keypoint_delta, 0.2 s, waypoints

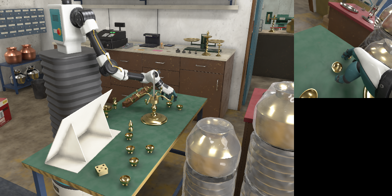R 152 674 1681, 8 97 25, 96 0 -29, 68, tips 15 5 125, 24 88 125, 6 89 125, -10 40 66, -21 39 60. Base. Camera 740, 0 37 93, 100 1 0

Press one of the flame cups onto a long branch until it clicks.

R501501499495499502504499499t500500500i500500500m500500500r500500500l501500500 B500500500
